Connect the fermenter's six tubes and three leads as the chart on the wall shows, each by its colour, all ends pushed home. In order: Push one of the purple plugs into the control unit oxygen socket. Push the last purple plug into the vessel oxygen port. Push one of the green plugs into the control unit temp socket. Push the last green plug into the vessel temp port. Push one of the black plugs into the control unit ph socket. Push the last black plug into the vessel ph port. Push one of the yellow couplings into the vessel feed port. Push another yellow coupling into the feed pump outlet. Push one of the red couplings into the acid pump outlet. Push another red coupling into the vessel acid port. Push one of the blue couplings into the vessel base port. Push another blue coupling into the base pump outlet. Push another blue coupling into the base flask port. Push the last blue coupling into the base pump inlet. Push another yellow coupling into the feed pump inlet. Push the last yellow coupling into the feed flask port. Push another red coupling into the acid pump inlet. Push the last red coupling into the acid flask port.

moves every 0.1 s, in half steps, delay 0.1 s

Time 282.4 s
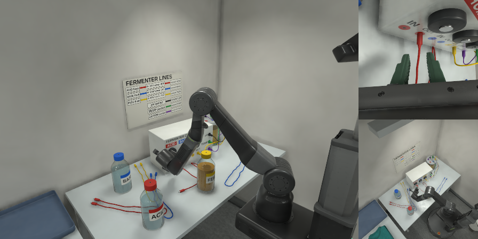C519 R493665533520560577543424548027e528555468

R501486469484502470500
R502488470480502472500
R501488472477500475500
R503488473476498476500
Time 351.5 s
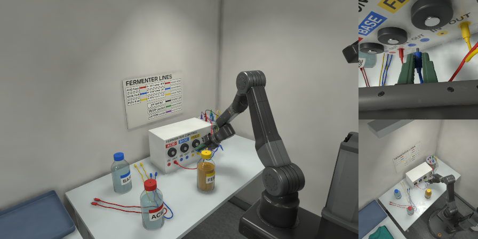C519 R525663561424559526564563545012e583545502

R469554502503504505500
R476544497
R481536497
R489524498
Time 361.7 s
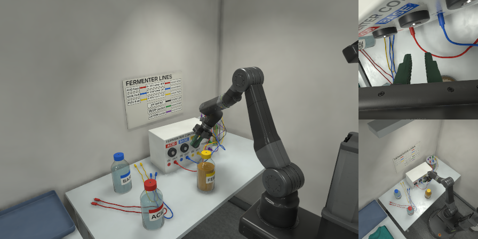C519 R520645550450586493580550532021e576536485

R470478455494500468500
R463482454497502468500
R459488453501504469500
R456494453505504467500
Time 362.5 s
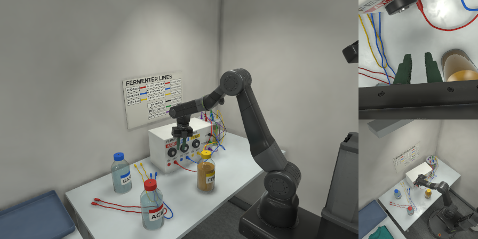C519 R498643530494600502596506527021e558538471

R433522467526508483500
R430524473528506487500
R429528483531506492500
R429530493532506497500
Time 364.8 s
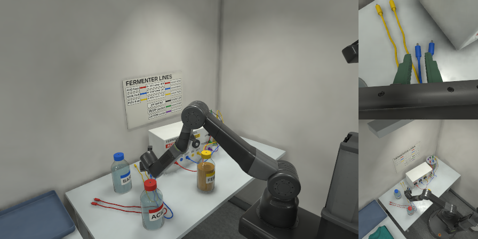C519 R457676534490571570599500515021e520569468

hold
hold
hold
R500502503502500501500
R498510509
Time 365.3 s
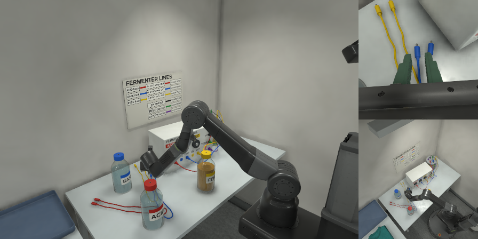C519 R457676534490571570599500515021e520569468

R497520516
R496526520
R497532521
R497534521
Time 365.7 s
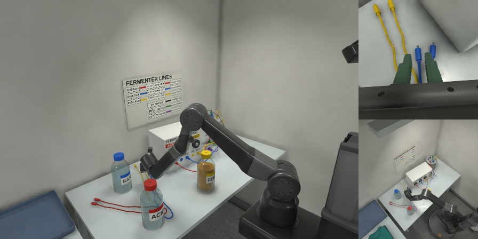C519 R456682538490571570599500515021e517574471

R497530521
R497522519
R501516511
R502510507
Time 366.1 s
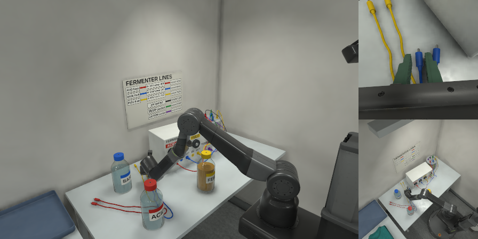C519 R455688542490571570599500515021e515579475

R502506504
hold
R502500501
hold
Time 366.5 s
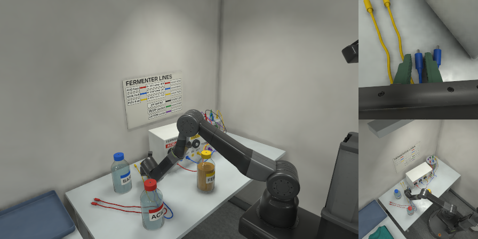C519 R455690543489571570599500515021e515580475

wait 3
R504500498
R504502498
hold
hold
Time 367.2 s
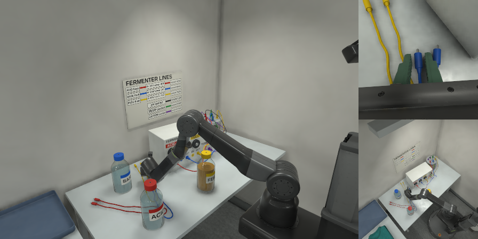C519 R455690543489571570599500515021e515581475

hold
R503500500500500500479
hold
hold
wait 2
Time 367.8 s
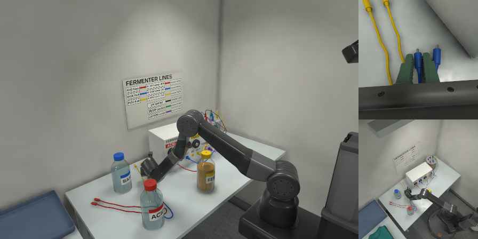C519 R455690543489570570599500515012e515581475

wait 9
R501492498
R501482498
R501468498500502503500
R501456496498506506500
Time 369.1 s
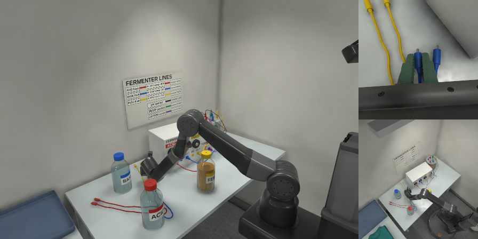C519 R455688543489571570599500515012e516578474

R499446492494512510500
R501442487492518515500
R499438483490522518500
R497436482487524521500
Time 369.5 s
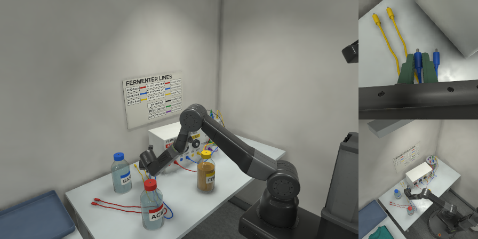C519 R454676541490573568599510504012e520570470

R497438482489526522500
R500442482489526522500
R500442482486524522500
R498438485486524522500
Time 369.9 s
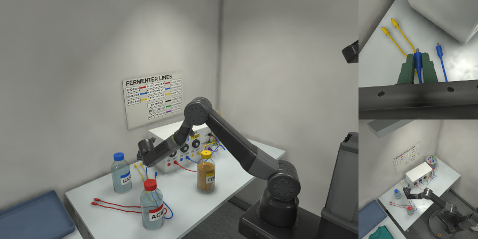C519 R454663536490577562595526483012e525561466

R493436483484524521500
R490434484484524521500
R490430484484524521500
R493430483483522522500
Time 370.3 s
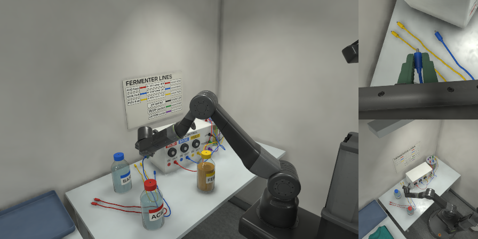C519 R452649533488583555585538463012e530555463

R493436483483522522500
R490440484483522522500
R487446481483522522500
R486448480482520521500
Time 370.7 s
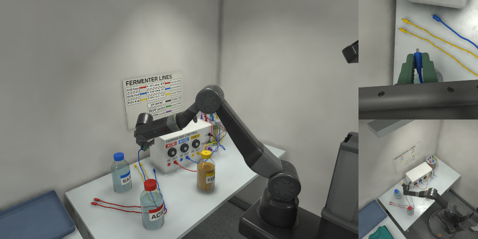C519 R449635529481587547570545444012e536549461

R483452480480520523500
R482454481480520523500
R480456483480520523500
R478460483480518523500
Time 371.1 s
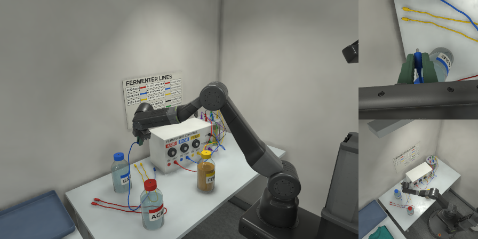C519 R445625525473589537552546427012e538547461

R477468480479518521500
R477476480477516523500
R476482482477516523500
R476484482476516521500
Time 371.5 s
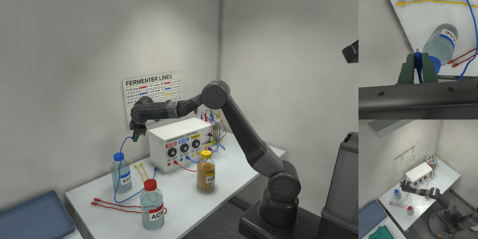C519 R439619521463589527534540415012e540546461

R476488482476516521500
R475490483476514521500
R474494485475514523500
R472498486475512523500
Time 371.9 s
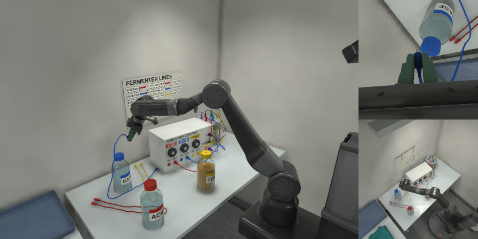C519 R433617517451586515517527405012e540546462

R474502488475512523500
R472506489475512523500
R472508489477510520500
R474510490480508517500
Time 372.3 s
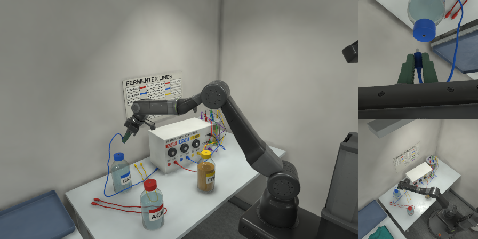C519 R426619514438578504505509401012e539548464

R477512493485504511500
R483514495491502508500
R490512496496502505500
R494508498
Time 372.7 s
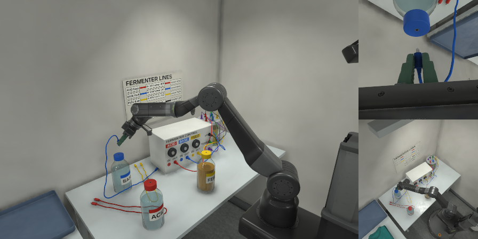C519 R421622513432574499501500400012e536550466

hold
hold
hold
hold
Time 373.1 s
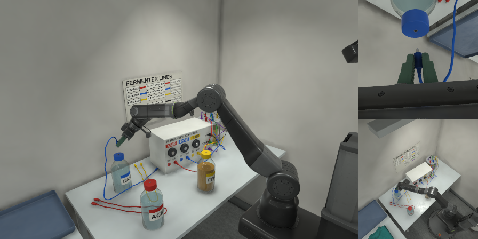C519 R420623512432574499501500400012e536551466

hold
R502508501
R500518500
R500524500
R500520500
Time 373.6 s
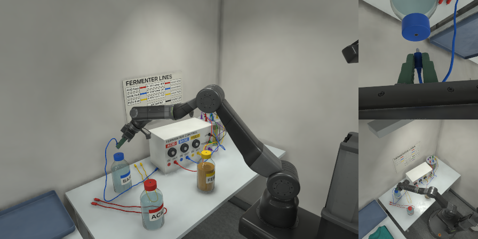C519 R419627512432574499501500400012e534552466

R500520500
R503520500
R503512500
hold
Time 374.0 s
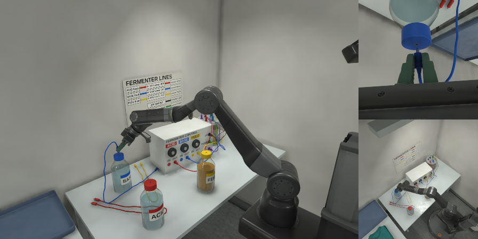C519 R419631513432574499501500400012e533553467

hold
hold
R503498500
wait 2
R503502500
R503506500
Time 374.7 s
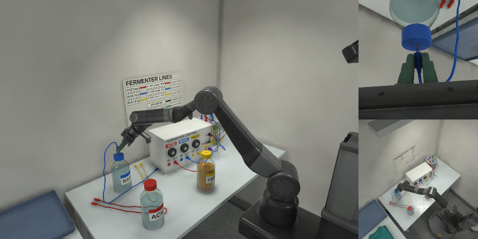C519 R419631513432574499501500400012e533553467

R503508500
R502508501
R502508501
R503508500
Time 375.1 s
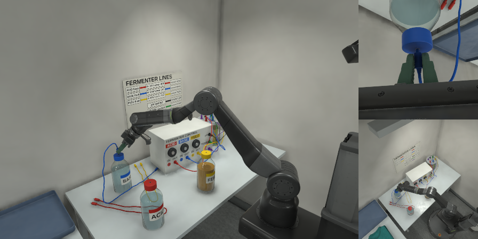C519 R419633513432573499501500400012e532554467

hold
R503506500
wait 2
R503510500
R504516498
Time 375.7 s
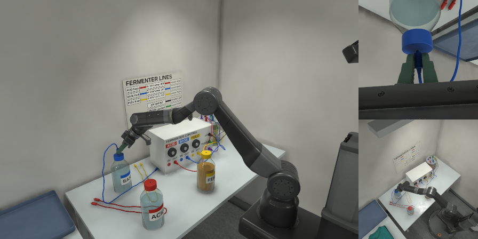C519 R419633513432573499501500400012e532554467

R503520500
R503524500
hold
hold
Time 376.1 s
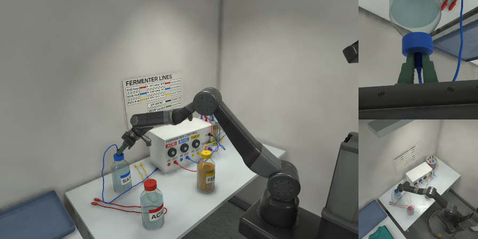C519 R419635513431572500501500400012e532555468

hold
hold
hold
R503522500
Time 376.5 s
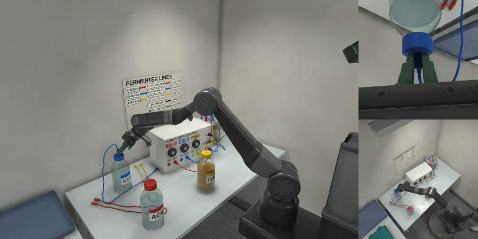C519 R419635513431572500501500400012e532555468

R503526500
R503528500
hold
hold
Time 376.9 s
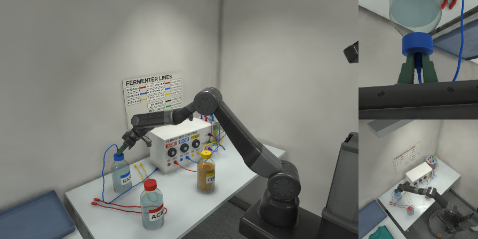C519 R419635513430571500501500400012e532555468

hold
hold
R500520500
R500510500
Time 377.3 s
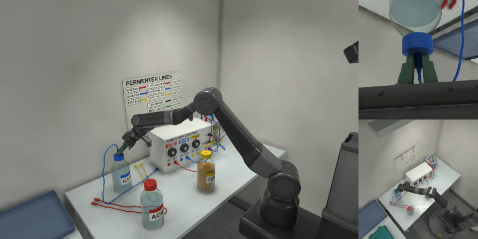C519 R419635513430572500501500400012e532555468

R500502500
R500494500
R503492500
hold
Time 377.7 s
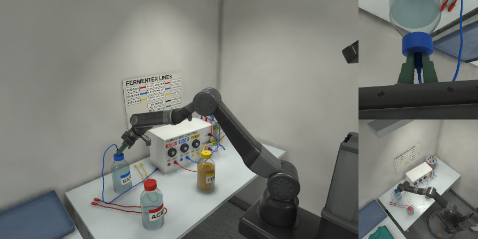C519 R419635513433574499501500400012e532555468

R503492500
hold
hold
hold
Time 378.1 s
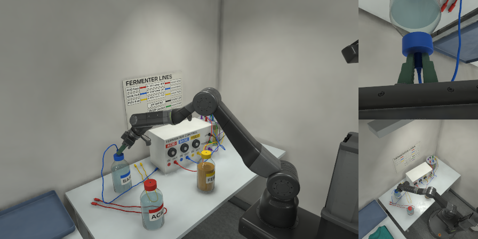C519 R419635513433574499501500400012e532555468

R503496500500500503515
R501500498500500503512
hold
hold
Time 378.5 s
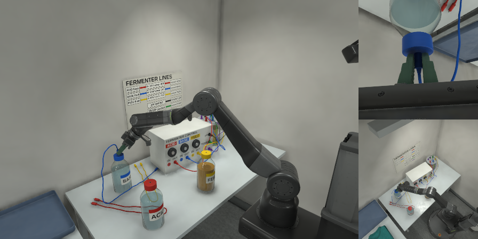C519 R419635513432573499501500400027e532555467

R503502500
hold
hold
hold
hold
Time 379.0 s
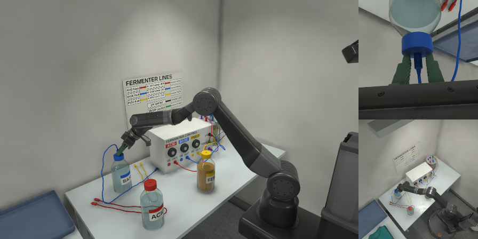C519 R419635513432573499501500400024e532555468

hold
R506494500
R510486501
R517476502
R523466501
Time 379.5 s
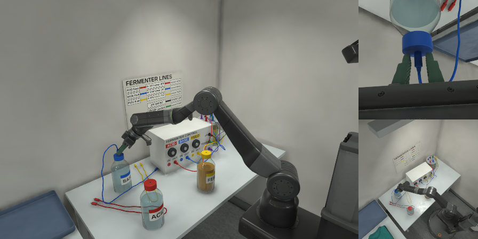C519 R420633513432573499501500400024e534553467

R527456500
R528452498
R527456500
R523464501
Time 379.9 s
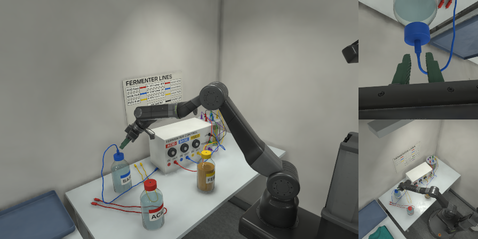C519 R426623513432573499501500400024e540547466

R517476502
R513484501
R508492499
hold
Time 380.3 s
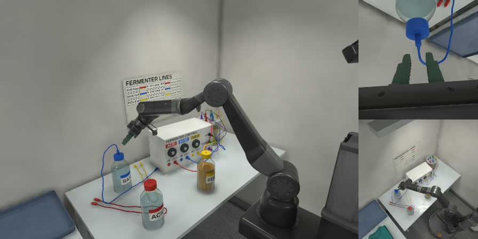C519 R428620513432573499501500400024e542545465

R503498500
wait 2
R506498502503498497500
R510500504505496494500
R517502507511492491500
R525502514515488486500
